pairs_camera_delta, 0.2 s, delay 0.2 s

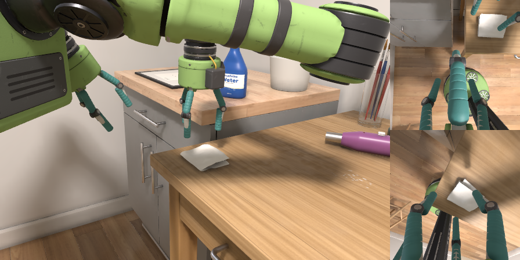R 4 -7 682, -4 92 38, 100 0 8, 77. L -174 -31 669, 45 71 54, 81 -6 -59, 72. Camera 286, 1 -94 -33

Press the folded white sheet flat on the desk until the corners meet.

R: position x=+62 y=-19 z=+3 rotation rx=+0.0 ry=+0.0 rz=+0.1 grip=+6 | L: position x=+0 y=+0 z=+0
